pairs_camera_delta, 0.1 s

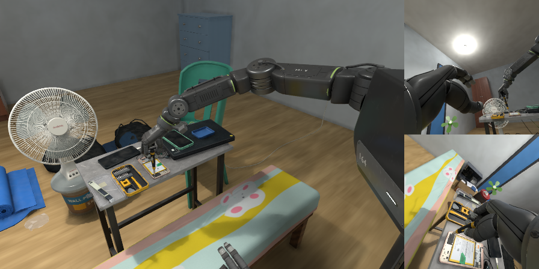R -172 77 873, -4 85 52, -93 16 -34, 5, tips 12 31 104, 20 48 105, 4 49 105, -8 36 46, -19 35 42. L 60 262 529, -43 -28 86, 43 77 47, 41, tips 12 -13 105, 20 -66 106, 5 -66 105, -8 -34 55, -18 -33 50. Camera 602, 0 -87 -50

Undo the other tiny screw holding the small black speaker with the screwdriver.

R: position x=-1 y=+1 z=+2 rotation rx=-0.8 ry=-19.3 rz=-10.7 grip=-5 thumb thumb_x=+1 thumb_y=+18 thumb_z=-8 index index_x=-2 index_y=-9 index_z=-4 middle middle_x=+0 middle_y=-9 middle_z=-4 ring ring_x=+0 ring_y=-1 ring_z=+1 little little_x=+0 little_y=+0 little_z=+0 | L: position x=+0 y=+0 z=+0 thumb thumb_x=+0 thumb_y=+0 thumb_z=+0 ring ring_x=+0 ring_y=+0 ring_z=+0 little little_x=+0 little_y=+0 little_z=-1
